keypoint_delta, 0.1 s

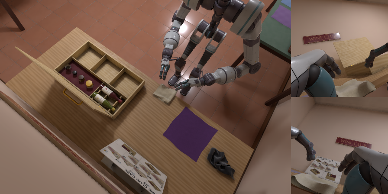R 258 1349 769, -14 45 -88, -30 -87 -39, 75, tips 21 10 153, 30 105 155, 5 106 154. L 372 1331 674, -79 60 -16, 51 77 39, 74, tips 21 -11 154, 30 -105 154, 6 -105 154. Base. Camera 2197, 7 91 40, 100 -8 0

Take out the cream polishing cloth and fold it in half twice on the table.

R505507492502504501499496498t500500500i500500500m500500500 L499518507489490485503492488t500500500i500501500m500500500 B500500500
